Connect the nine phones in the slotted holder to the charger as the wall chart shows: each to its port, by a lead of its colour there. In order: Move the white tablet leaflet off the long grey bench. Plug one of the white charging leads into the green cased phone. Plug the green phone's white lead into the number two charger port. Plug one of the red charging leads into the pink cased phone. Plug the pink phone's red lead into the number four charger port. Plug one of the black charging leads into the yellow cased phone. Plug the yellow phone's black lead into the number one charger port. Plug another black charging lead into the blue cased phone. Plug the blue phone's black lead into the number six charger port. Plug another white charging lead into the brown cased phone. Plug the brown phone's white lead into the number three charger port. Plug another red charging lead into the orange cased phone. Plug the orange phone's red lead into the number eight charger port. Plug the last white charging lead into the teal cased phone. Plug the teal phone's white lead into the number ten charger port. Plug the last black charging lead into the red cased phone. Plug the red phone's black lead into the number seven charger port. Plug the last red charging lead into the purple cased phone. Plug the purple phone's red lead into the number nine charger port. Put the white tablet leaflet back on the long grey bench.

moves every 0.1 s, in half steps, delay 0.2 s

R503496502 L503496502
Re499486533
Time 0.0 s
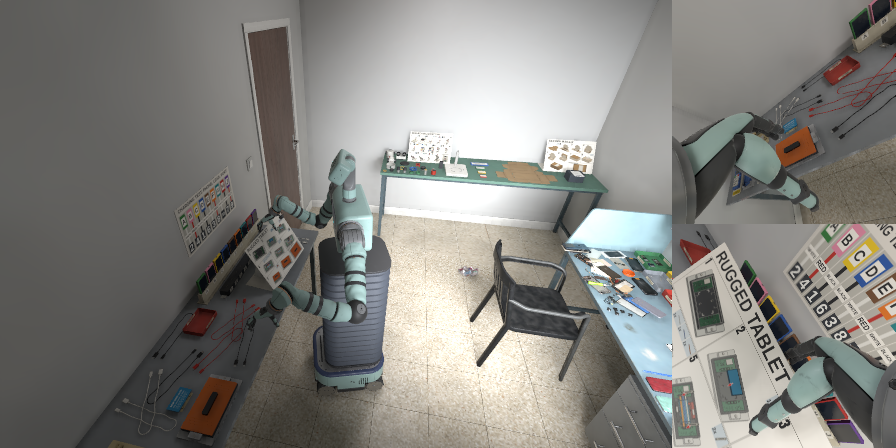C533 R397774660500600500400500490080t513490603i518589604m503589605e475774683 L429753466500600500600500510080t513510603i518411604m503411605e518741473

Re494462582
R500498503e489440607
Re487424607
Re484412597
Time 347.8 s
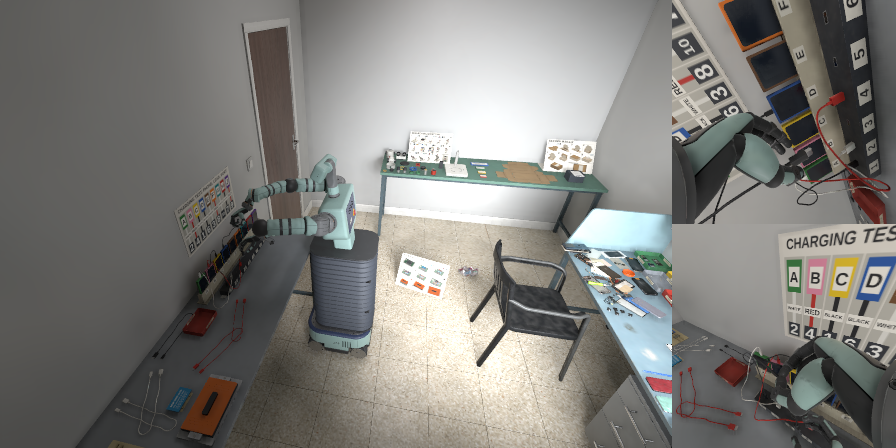C533 R364747627508570429401512501000t515533591i516544591m505538554e428729718 L363795635461540417590500457028t512481605i518441605m503440605e404731602

hold
L503496500
Lt500496500i500502500m500503500
L501498498t501496499i499501500m500502499
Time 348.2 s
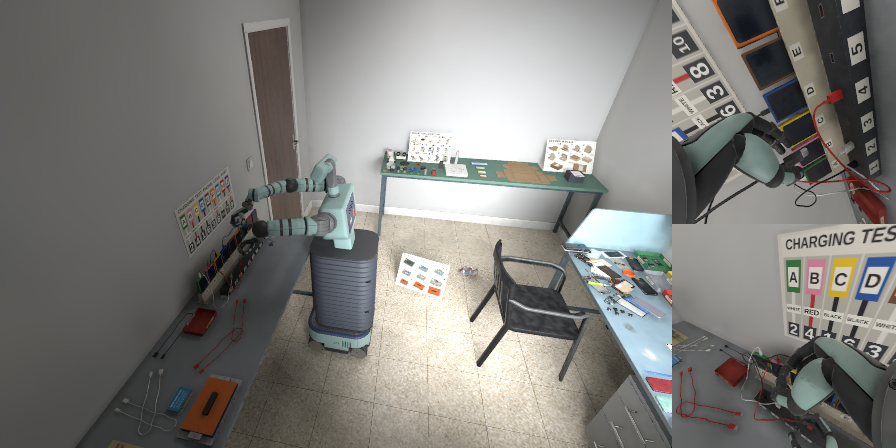C533 R365747628508570429401512501000t515533591i516544591m505538554e428729718 L363796634460540418590500457028t512481605i518441605m503440605e404732601

L502498497t501489498i499505499m500504499
L502498497t500496500i500503500m500505500
Lt500498501i500503501
Lt500499501i500503501m500504501
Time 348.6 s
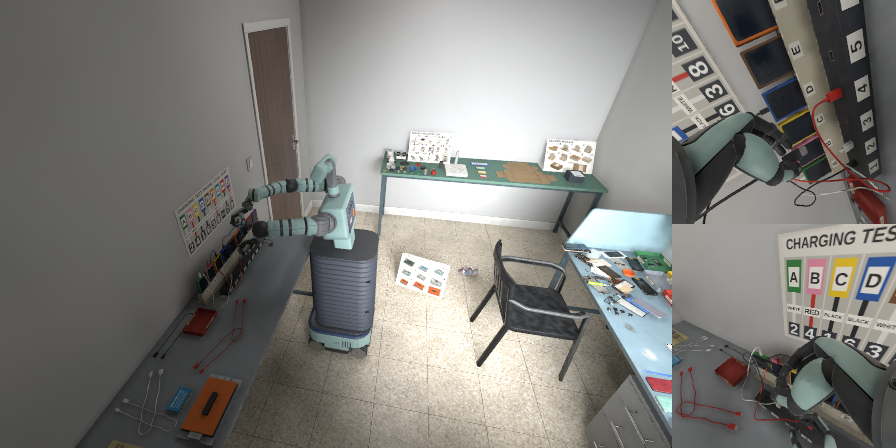C533 R365747627508570429401512501000t515533591i516544591m505538554e428729718 L362796633460541418590500457016t513473604i517445605m503445605e405732601

L503496502t500497500i500505500m500505500
Lt500495500i500506500m500505500
Li500506500m500506500
Lt500496500i500506500m500505500
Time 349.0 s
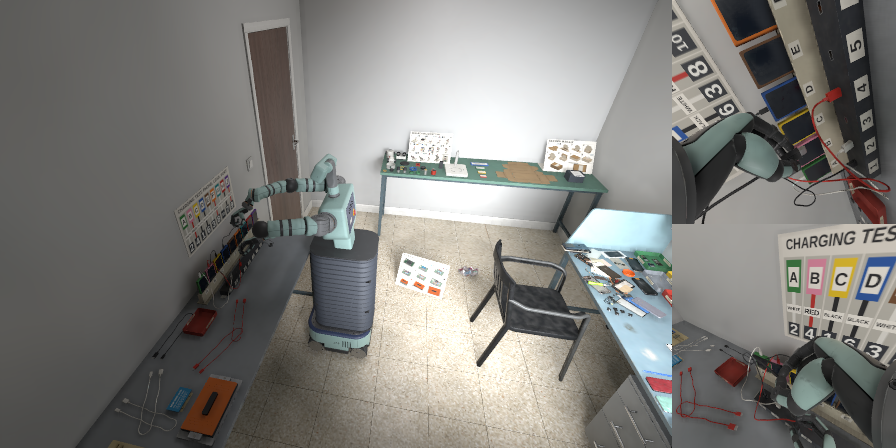C533 R365747627508570429401512501000t515533591i516544591m505538554e428729718 L362796633460541418590500457009t513471604i518449606m503450605e405732601

Lt499500500i500507500m500506500
Lt500491497i500506497m500503498
Lt502481493i499510495m500504497
Lt503473488i499513493m501506496
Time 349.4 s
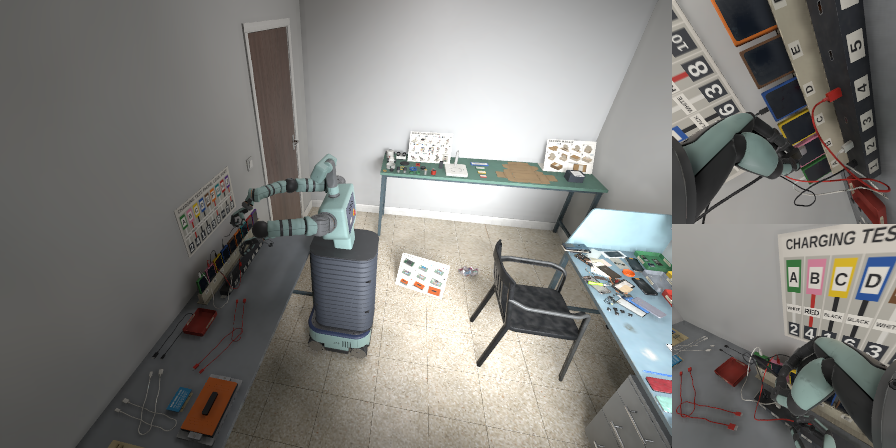C533 R365747627508570429401512501000t515533591i516544591m505538554e428729718 L362796633460541418590500457004t513472605i518455606m503455606e405732601

Lt503475489m501507496
Lt502479491i499513494
Lt501492497i499506498m500503498
Lt500501500i499499500m499500500
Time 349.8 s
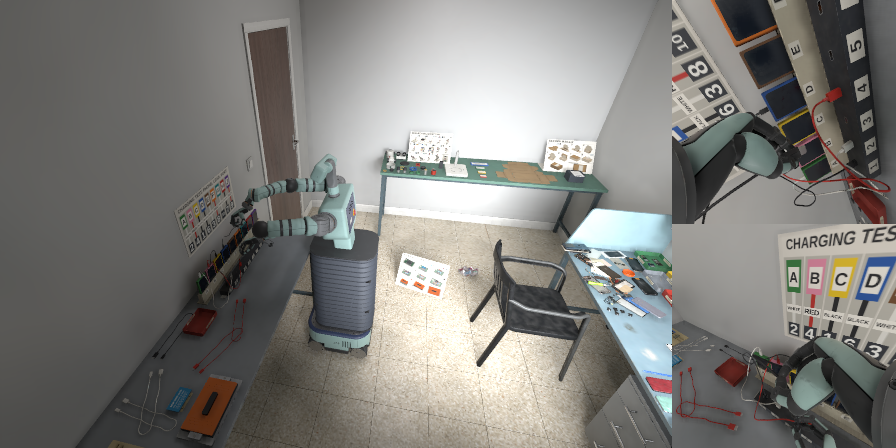C533 R365747627508570429401512501000t515533591i516544591m505538554e428729718 L362796633460541418590500457002t513468604i519454605m504453606e405732601

Lt500501500i499498500m499499500
Lt500502500i499498500m499498500
Lt500502500i499498500m500498500
Lt500504500i500495500m500495500
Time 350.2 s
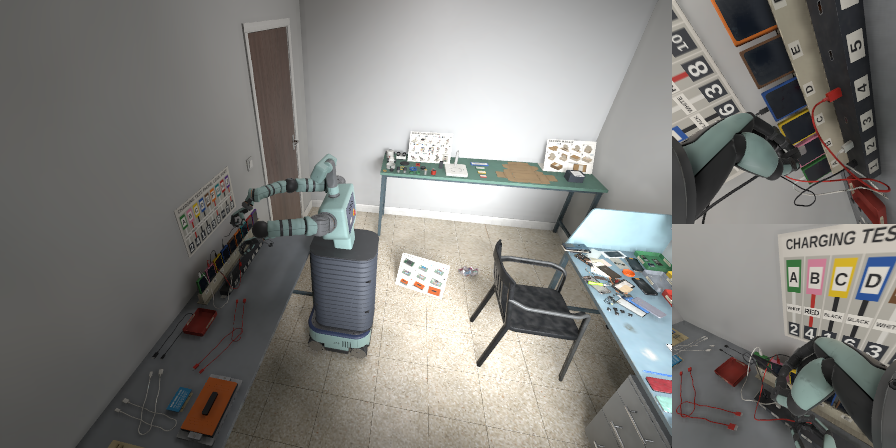C533 R365747627508570429401512501000t515533591i516544591m505538554e428729718 L362796633460541418590500457007t513471605i518452605m503452606e405732601

Lt500509500i500490500m500490500
Li500490500m500491500
hold
hold
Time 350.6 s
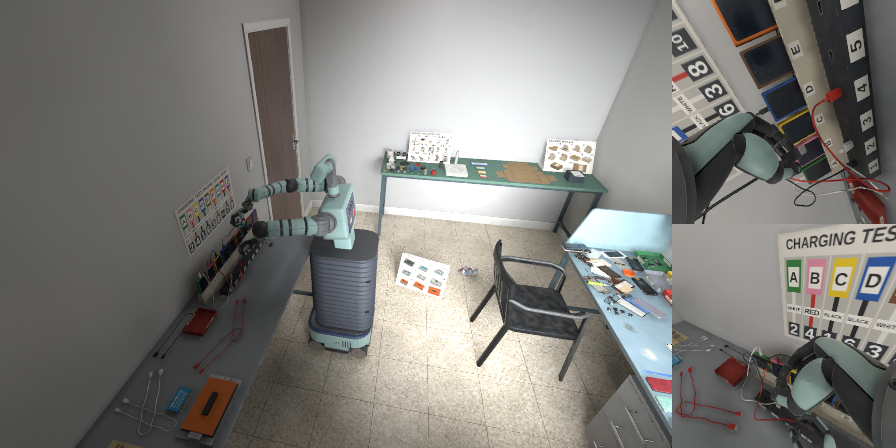C533 R365747627508570429401512501000t515533591i516544591m505538554e428729718 L362796633460541418590500457023t512478605i518443605m503443606e405732601

hold
hold
hold
hold
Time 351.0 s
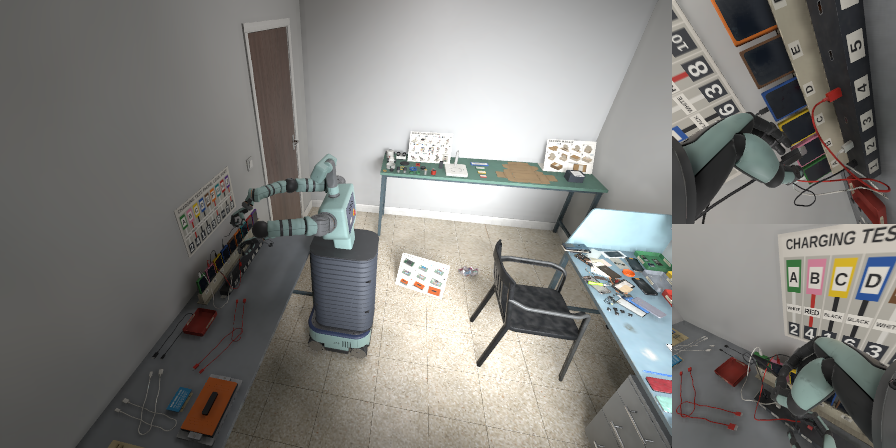C533 R365747627508570429401512501000t515533591i516544591m505538554e428729718 L362796633460541418590500457027t512480605i518440605m503441606e405732601

hold
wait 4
L505496504t500499500i500502500m500501500
L506496505t501493499i500504499m500503499
Lt500497500i500503500
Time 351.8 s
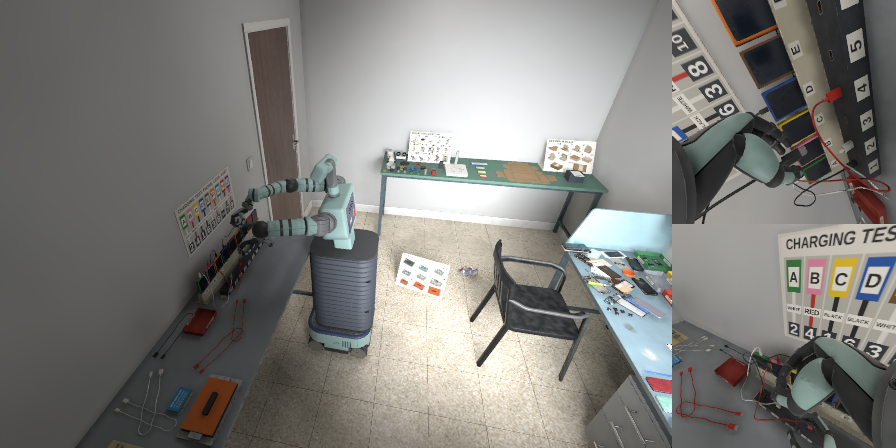C533 R365747627508570429401512501000t515534591i516544591m505538554e428729718 L363796634460540418590500457027t512480605i518441605m503441606e405732601

Lt500496500i500505500m500506500
L504496501t500497500
Lt500496500i500505500m500505500
Lt500496500i500505500m500505500
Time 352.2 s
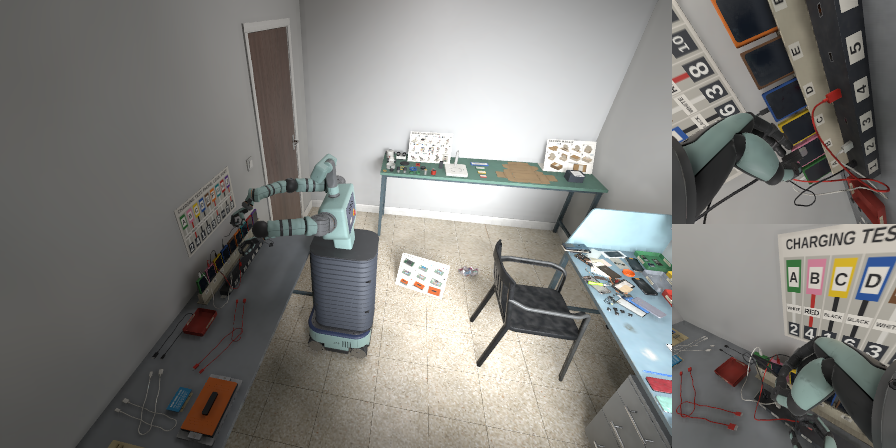C533 R365747627508570429401512501000t515533591i516544591m505538554e428729718 L363796634460541418590500457018t513476604i518445605m503446605e404732601

Lt500496500i500505500m500505500
Lt500496500i500505500m500505500
Lt500496500i500505500m500506500
Lt500501500i500506500m500506500
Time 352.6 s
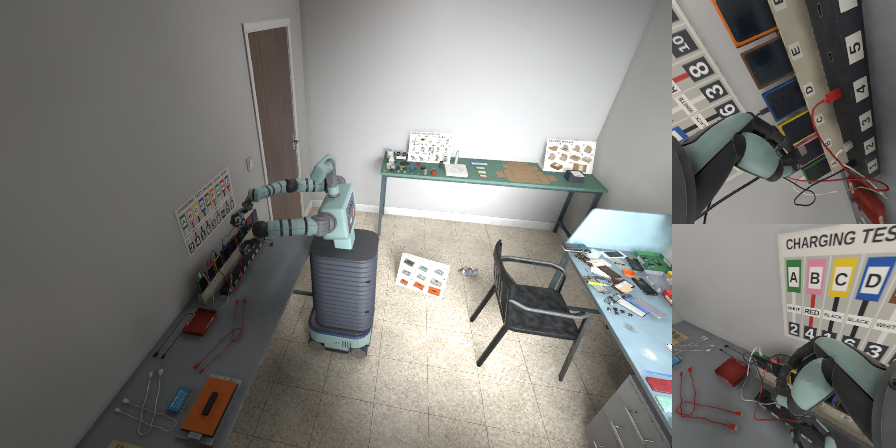C533 R365747627508570429401512501000t515533591i516544591m505538554e428729718 L363796634460541418590500457007t513471604i518451606m503452606e404732601

Lt500493498i500505498m501502499
Lt501483493i499509495m501503496
Lt503474489i499513493m501505496
Lm500507496
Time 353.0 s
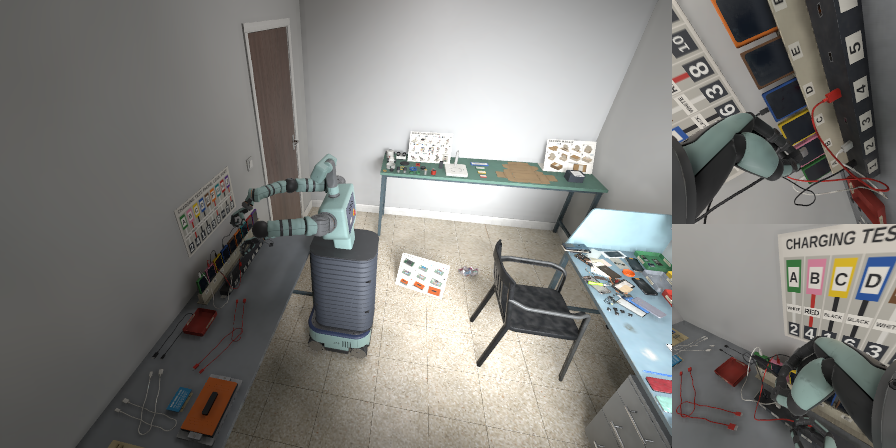C533 R365747627508570429401512501000t515533591i516544591m505538554e428729718 L363796634460541418590500457004t513471604i518455605m504454605e404732601

Lm500508496
Lt503478490m500509496
hold
hold
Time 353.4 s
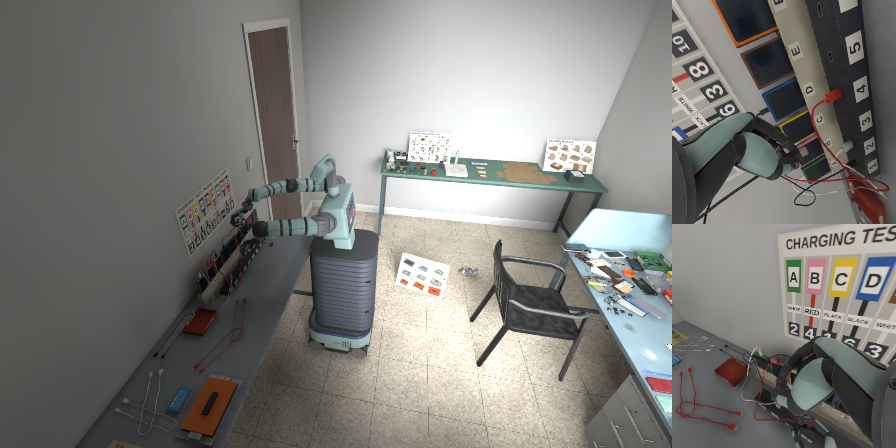C533 R365747627508570429401512501000t515533591i516544591m505538554e428729718 L363796634460541418590500457002t513469604i521455605m503453605e404732601

Lt502488496i497507497m500505498
Lt500501500i500501500m500500499
Li500499500m500499500
Lt500501500i501498500m500498500
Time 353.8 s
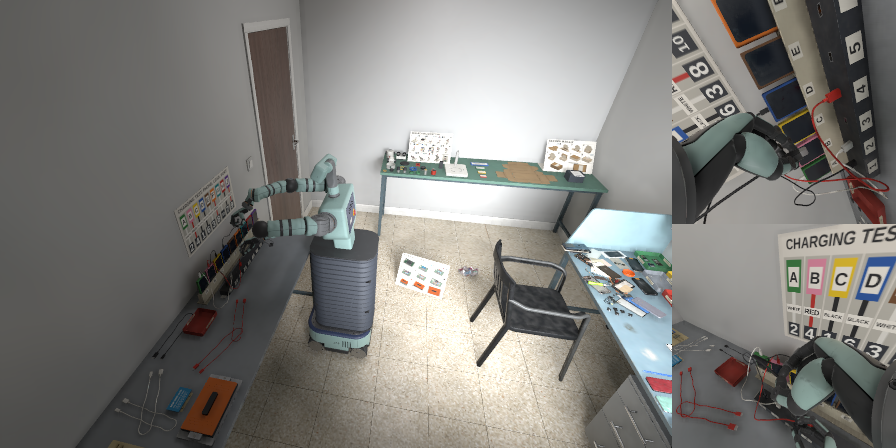C533 R365747627508570429401512501000t515533591i516544591m505538554e428729718 L363796634460541418590500457003t513470604i521455605m503453606e404732601

Lt500501500i501498500m500498500
Lt500502500i501497500m500497500
Lt500508500i500491500m500491500
Lt500509500i498489500m500490500
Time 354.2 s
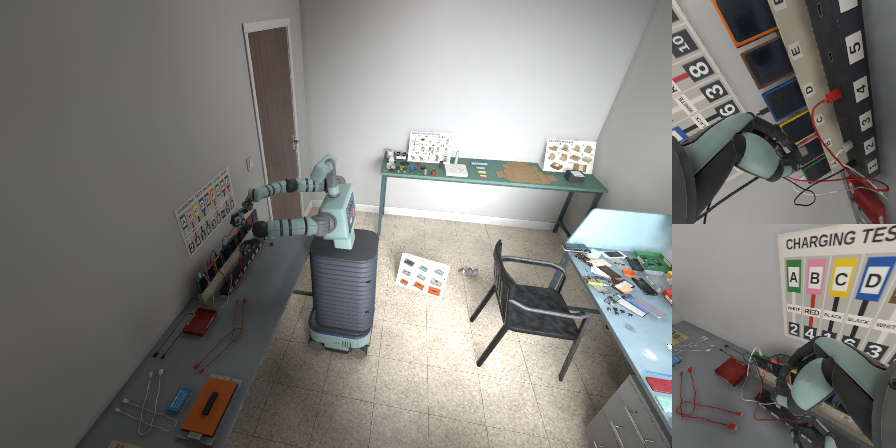C533 R365747627508570429401512501000t515533591i516544591m505538554e428729718 L363796634460541418590500457009t513472604i522452605m503450605e404732601

hold
Lt500503500i497495500
hold
Li498499500
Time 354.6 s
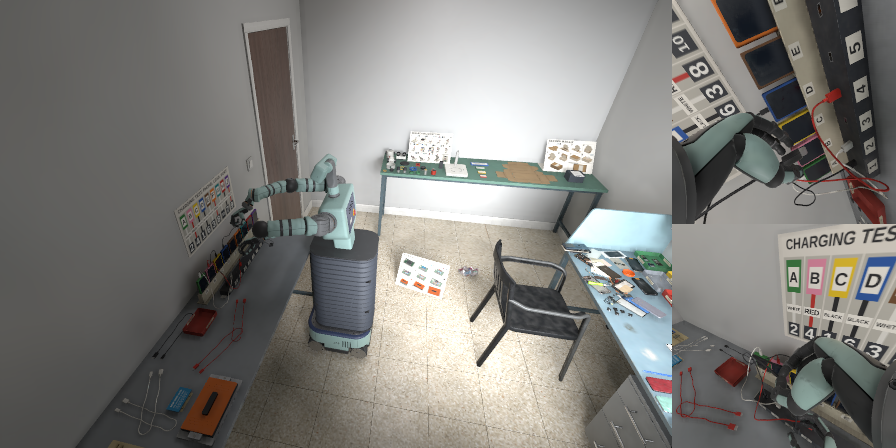C533 R365747627508570429401512501000t515533591i516544591m505538554e428729718 L363796634460541418590500457027t513481604i520441605m503441605e404732601

hold
hold
hold
hold
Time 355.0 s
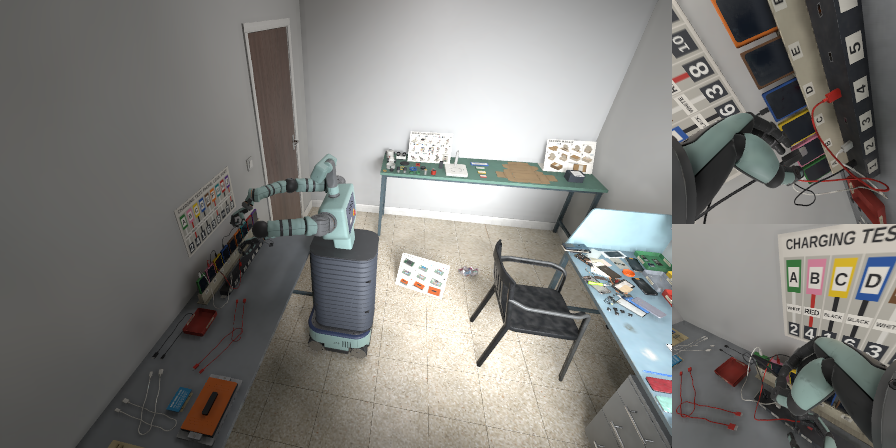C533 R365747627508570429401512501000t515533591i516544591m505538554e428729718 L363796634460541418590500457028t513481604i518441605m503440605e404732601

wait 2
L505496504t500499500i500501500m500501500
L506496505t501494499i500503500m500503499
Lt500498500i500501500m500503500
Lt500496500i500504500m500505500
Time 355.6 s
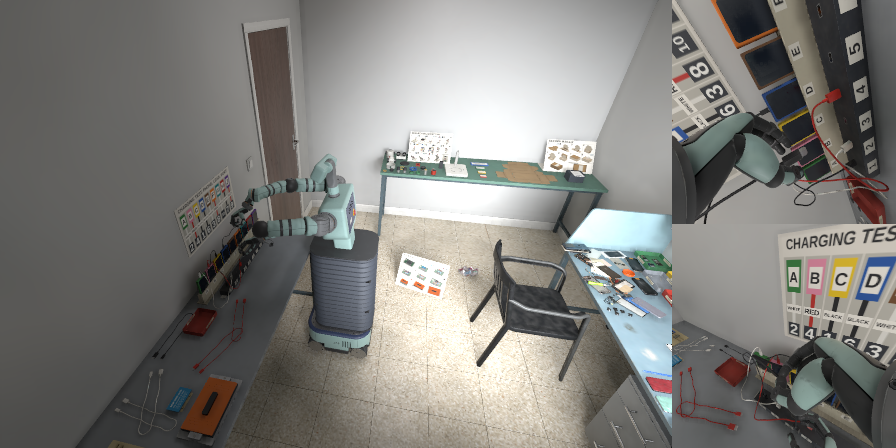C533 R365747627508570429401512501000t515533591i516544591m505538554e428729718 L363796634461541418590500457025t513479604i518442605m503441605e404732601

Lt500497500i500504500m500505500
Lt500496500i500504500m500505500
Lt500497500i500504500m500505500
Lt500497500i500504500m500505500
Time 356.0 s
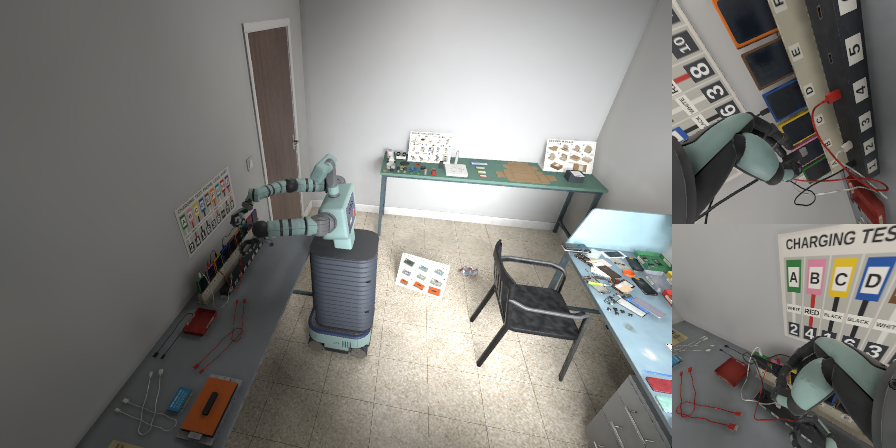C533 R365747627508570429401512501000t515533591i516544591m505538554e428729718 L363796634460541418590500457017t513476604i518445605m503447605e404732601

Lt500496500i500505500m500505500
Li500505500m500505500
Lt500496500i500505500m500505500
Lt499498500i500505500m500505500
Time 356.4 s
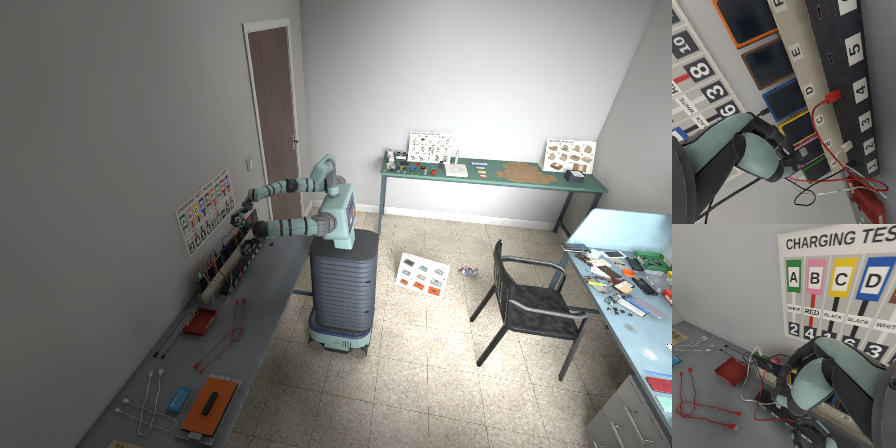C533 R365747627508570429401512501000t515533591i516544591m505538554e428729718 L363796634460541418590500457007t513472604i518451605m503453606e404732601

Lt500498499i500502499m500502499
Lt501488496i499507497m501504497
Lt502479492i499511495m501506496
Lt502476489i499514493m501508495
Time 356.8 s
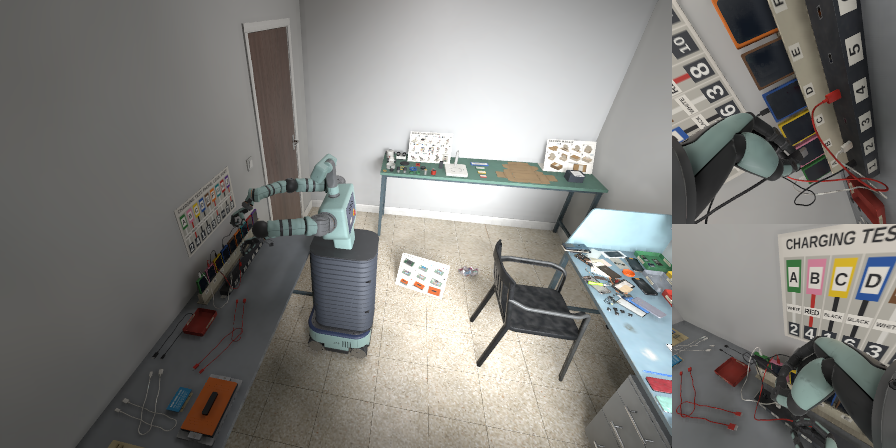C533 R365747627508570429401512501000t515533591i516544591m505538554e428729718 L363796634460541418590500457004t513471604i518454605m503455605e404732601

R503496505 L503496502t502477490m500508496
R501496521 L502494517501498498500m500509496
R498496542 L498490534500496497500
R492494568498500499500e490502558 L494488556500494497500i497513494
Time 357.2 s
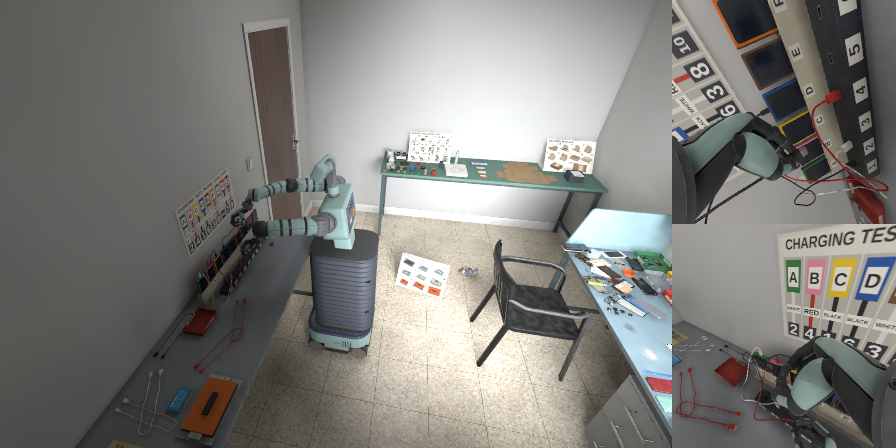C533 R364747629508570429401512501000t515534591i516544591m505538554e428729719 L363796635461541418590500457002t513470604i519455605m503455605e404732602

R487492590 L490484577500494497500
R483492604 L489482588498492496500
R484492610 L488480592498492496500
R484494613 L489482591499492494500
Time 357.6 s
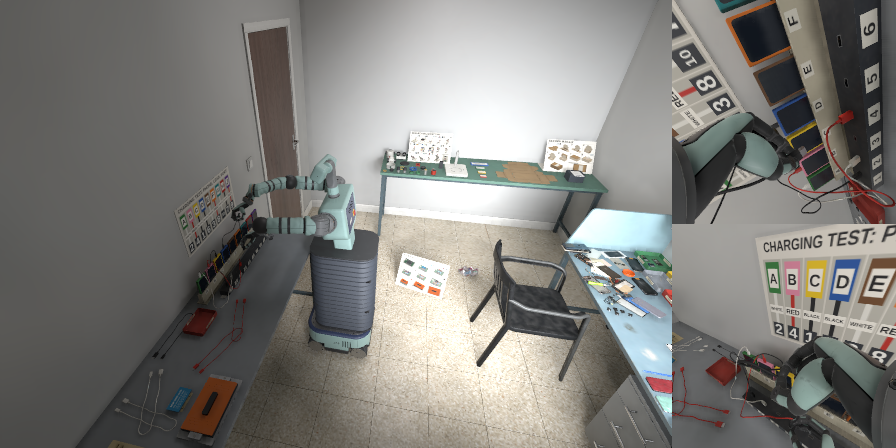C533 R361746647508569428401512501000t515534591i516544591m505538554e426730736 L361793651467541415593497463002t513469604i515454605m503456605e402733617

R485500608 L490488587499492494500
R488522585 L492514571500494497500
R491548562 L494542549501496498500
R495568532 L497564526
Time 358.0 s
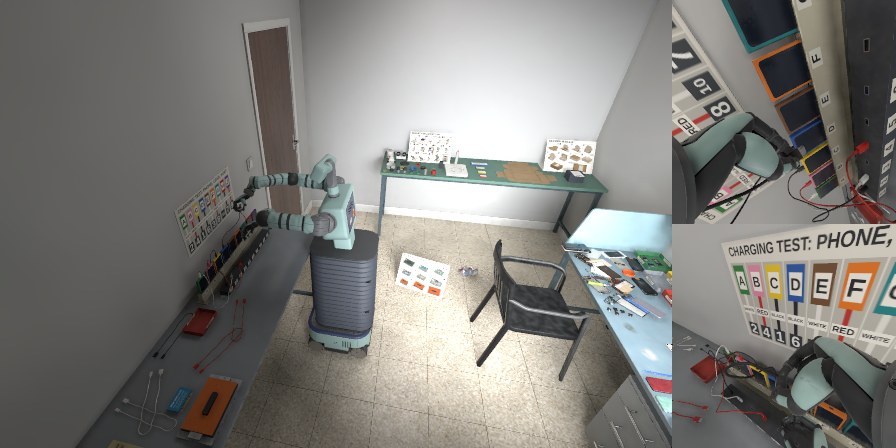C533 R358748670508569428401512501000t515533591i516544591m505538554e428735752 L358793669475541413595493469002t514469604i515454605m503456605e403738635

R499578507 L501576506
R502578497 L502580497t501477490i501515494m501507496
R504574498 L502576497
R503560500 L504560498t500478490i503516493e513542518
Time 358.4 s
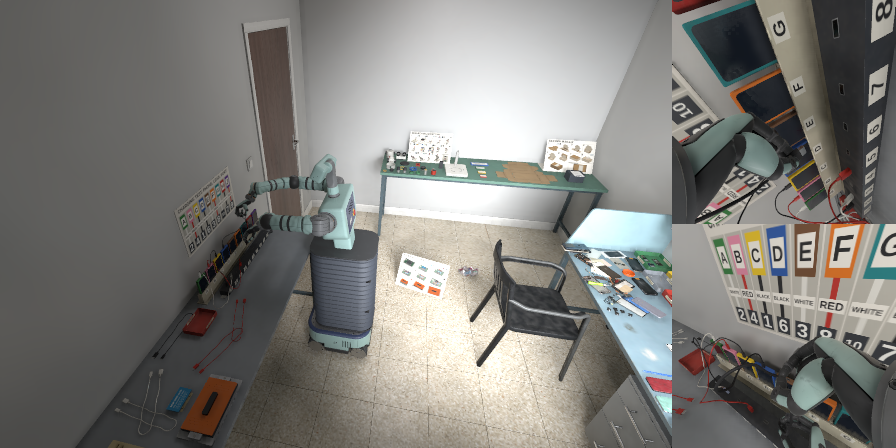C533 R357765674508569428401512501000t515533591i516544591m505538554e429745756 L358809673476542412595493470001t514469604i514454605m503456605e406750642

R503542500 L504540498
R504520498 L504520498
R504504498 L501504498500500500500
hold
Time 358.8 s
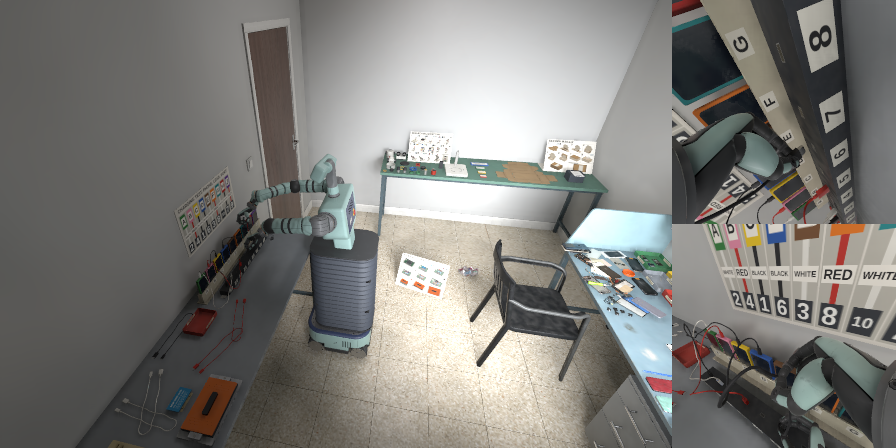C533 R357775674508569428401512501000t515533591i516544591m505538554e430751756 L358820673475542413595493470001t514469604i514454605m503456605e408757644

hold
L504496498
Lt498478490i503517492
hold
hold
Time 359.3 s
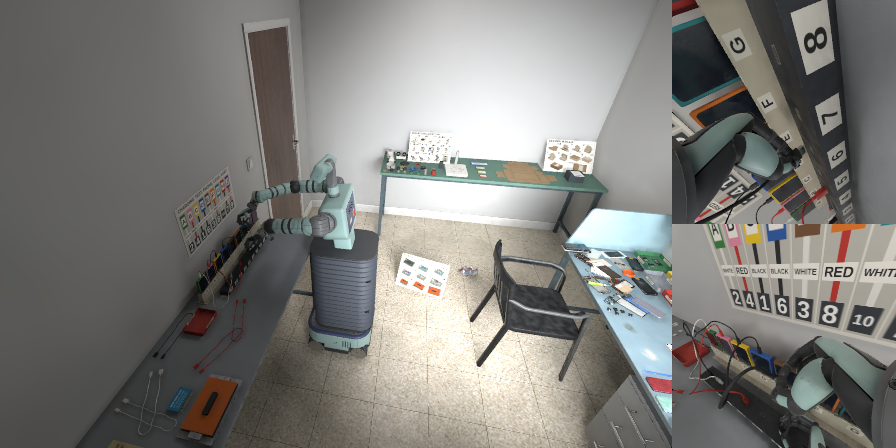C533 R357775674508569428401512501000t515533591i516544591m505538554e430751756 L358820673475542412595493470001t514469604i514454605m503456605e408757644

R502496497 L502498497
Li501516493
R502498497
L501496498
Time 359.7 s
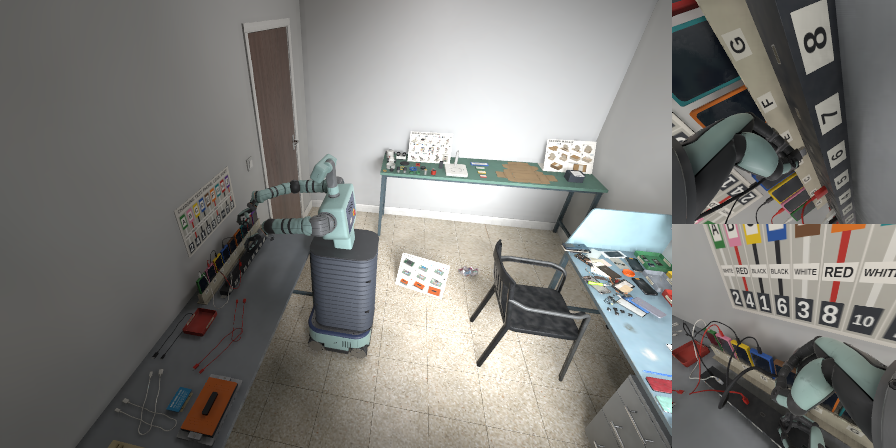C533 R357775674508569428401512501000t515533591i516544591m505538554e430751756 L358820673475542412595493470002t513469604i516454605m503455606e408757644

hold
Li502517492
L504498498500502497500t501473486i502521489m501511494
L507502498497506490500t501471485
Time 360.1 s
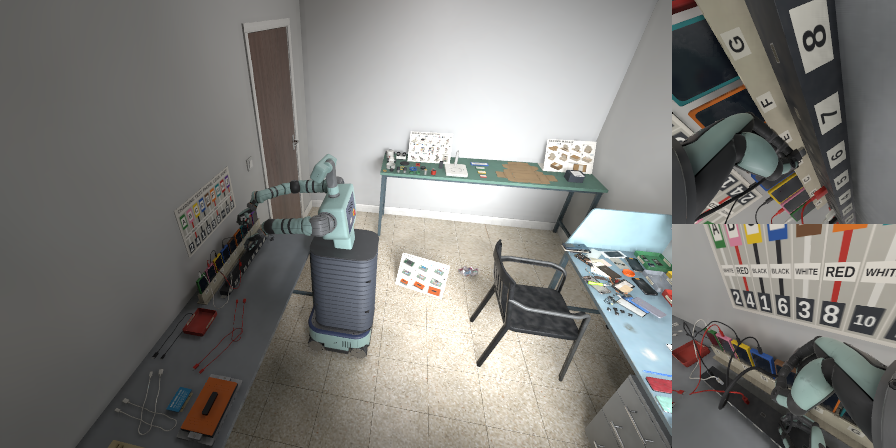C533 R357775673508569428401512501000t515533591i516544591m505538554e430751756 L358820673475542412595493470002t512469604i514454605m503455606e408757644

L507506498497506488500t502471484i498518491m500514492
L504506498i498516491m498516491
L504506498502500501500
L504506498501500506500t505470485i498515492m501515492
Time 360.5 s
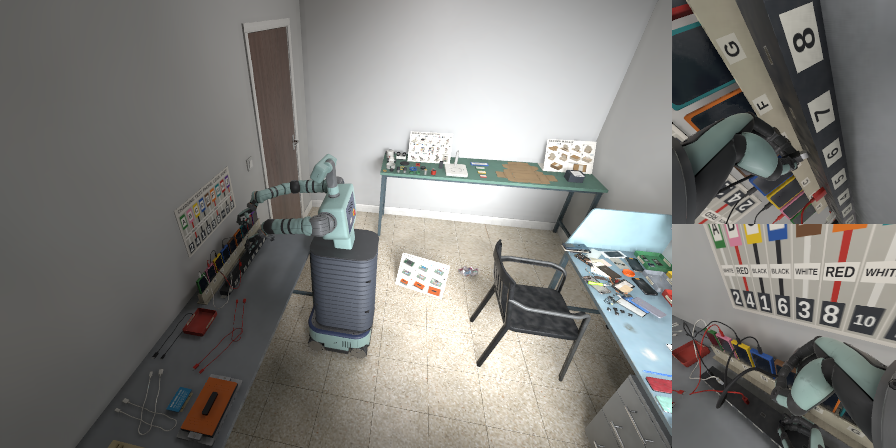C533 R357775673508569428401512501000t515533591i516544591m505538554e430751756 L358821672475542413593486467002t510469604i518456605m504453606e407757643

L503504500501500506500
hold
Lt508470484m501515491
hold
